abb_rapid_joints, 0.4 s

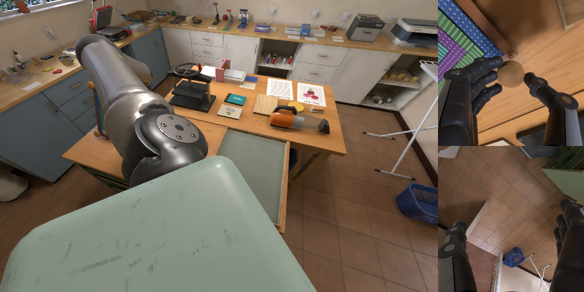R joints -3 134 20 123 -72 44 50, 389 -356 443, 0 0 -100, 0 100 0, 126, tips 0 -75 145, 23 74 147, 0 74 147, -23 74 147. L joints 55 108 -112 62 -43 35 -30, 55 820 102, 0 -4 -100, -7 100 -4, 36, tips 0 27 145, 23 -20 146, 0 -27 147, -23 -20 146. Torso joints 869. Base. Head 64 52. Camera 84 69 730, 27 55 -79, 90 -44 0
T_ROB_R: MoveAbsJ [-3.3,134.3,20.2,123.5,-71.9,43.6,50.4], vmax, fine, tool0;
T_ROB_R: g_MoveTo 126.1;
T_ROB_R: Set_thumb [0.0,-75.3,145.1];
T_ROB_R: Set_index [23.0,73.6,146.7];
T_ROB_R: Set_middle [0.0,73.6,146.7];
T_ROB_R: Set_ring [-23.0,73.6,146.7];
T_ROB_L: MoveAbsJ [55.1,107.7,-111.5,61.6,-43.3,34.5,-30.1], vmax, fine, tool0;
T_ROB_L: g_MoveTo 36.3;
T_ROB_L: Set_thumb [0.0,27.4,144.9];
T_ROB_L: Set_index [23.0,-19.9,145.8];
T_ROB_L: Set_middle [0.0,-26.6,146.8];
T_ROB_L: Set_ring [-23.0,-19.8,145.9];
Set_torso [869.2];
Set_base [0.0,0.0,0.0];
Set_head [63.8,51.9];

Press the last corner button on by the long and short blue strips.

T_ROB_R: MoveAbsJ [-3.3,134.4,20.2,123.5,-71.9,43.6,50.4], vmax, fine, tool0;
T_ROB_L: MoveAbsJ [55.8,107.2,-112.8,61.6,-42.2,34.1,-29.4], vmax, fine, tool0;
T_ROB_L: g_MoveTo 21.6;
T_ROB_L: Set_thumb [0.0,22.2,143.8];
T_ROB_L: Set_index [23.0,-19.8,145.8];
T_ROB_L: Set_middle [0.0,-17.8,144.8];
T_ROB_L: Set_ring [-23.0,-19.7,146.0];
Set_head [63.7,51.9];
